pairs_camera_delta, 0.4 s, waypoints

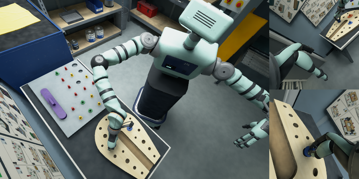R -118 302 670, -13 53 84, -27 80 -54, 5, tips 13 29 104, 18 46 105, 4 46 106. L 446 190 511, -13 53 84, 71 -55 45, 81, tips 13 10 103, 18 -89 104, 3 -90 105. Base. Camera 794, 13 -53 -84

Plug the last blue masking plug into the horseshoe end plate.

R: position x=-1 y=+5 z=+8 grip=-5 thumb thumb_x=+0 thumb_y=+5 thumb_z=-1 index index_x=+0 index_y=-2 index_z=-1 middle middle_x=+0 middle_y=-3 middle_z=-1 | L: position x=+0 y=+0 z=+0 | base forward=+0 left=+0 turn_left=+0.0
